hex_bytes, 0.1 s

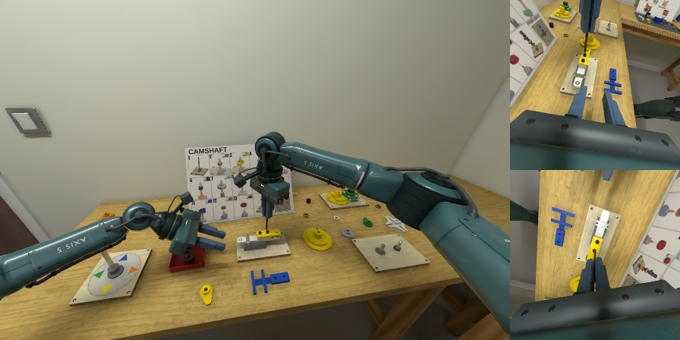R 37 347 392, 0 100 -1, -63 0 78, 4. L -96 392 330, 84 53 12, 15 0 -99, 30. Base. Camera 1315, 0 46 89, 100 0 0

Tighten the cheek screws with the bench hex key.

7F47F580180080175CFEE800800800800800800BAD800800800
